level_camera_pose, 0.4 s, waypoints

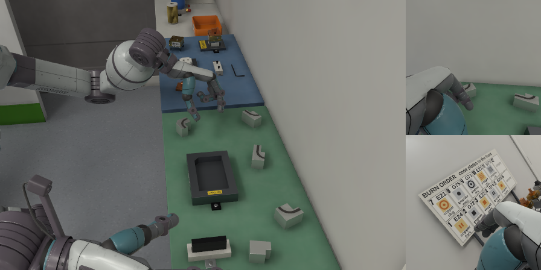R -15 463 308, 81 31 51, 56 -13 -82, 119, tips 21 -13 152, 30 130 154, 6 130 155. L 14 632 897, 27 86 -44, -88 3 -48, 38, tips 22 -18 153, 22 -98 155, 8 -55 93. Camera 718, 0 63 78, 100 0 0
R496616327581531551556487418119t500500500i500500500m500500500 L503658474527586456412503452038t500500500i500500500m500500500

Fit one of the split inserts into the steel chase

L492661476540575447418503442038
